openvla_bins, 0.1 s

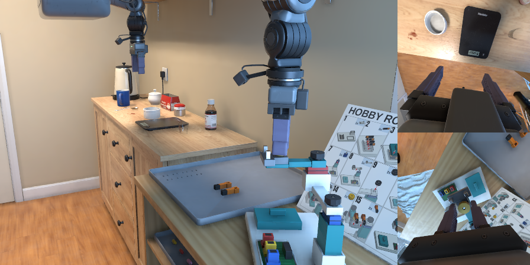R 164 27 727, 0 97 26, 29 -25 92, 34. L -279 -287 1672, 0 97 26, 42 24 -88, 94. Base. Camera 441, 0 -97 -26

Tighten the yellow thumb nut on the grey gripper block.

128 127 128 128 121 126 109 128 128 128 128 128 128 255 128 128 128
